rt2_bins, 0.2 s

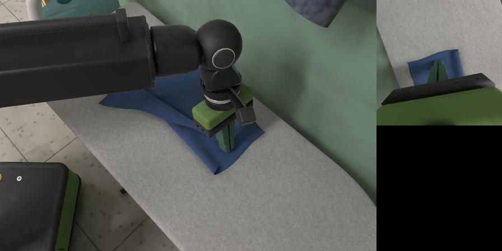R 129 -819 901, -24 -21 -95, -62 79 -1, 2. Camera -92 -706 1462, 43 -5 -90, 0 -100 5

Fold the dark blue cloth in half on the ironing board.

0 131 125 133 119 140 128 248
